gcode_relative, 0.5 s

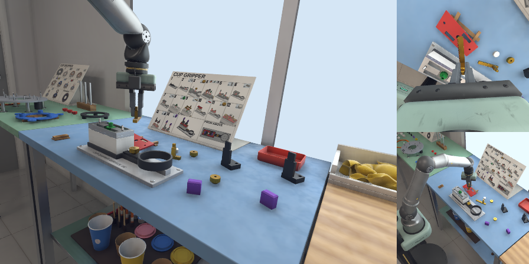R 544 -27 122, 0 0 -100, 67 -74 0, 9. Base. Camera 116 -573 246, 79 56 -25, 59 -80 8

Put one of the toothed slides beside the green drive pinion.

G91 G1 X-46.9 Y-1.9 Z13.0 A0.2 B0.1 C38.7 S0.0
